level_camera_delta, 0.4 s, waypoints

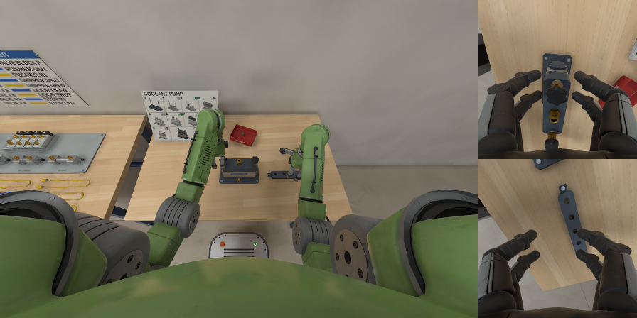R 252 671 329, -1 100 0, 31 0 95, 59, tips 19 -38 147, 18 37 147, -18 38 146, -18 -38 147. L -92 649 372, 0 100 0, -7 0 100, 48, tips 18 32 146, 18 -32 147, -18 -32 147, -18 32 147. Base. Head 0 60. Camera 835, 0 87 50, 100 0 0

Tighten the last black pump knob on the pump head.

R500500500500500499499t500501500i500499500m500499500r500500500 L506500488499408500501t500500500i500500500m500500500r500501500 B500500500 E500500
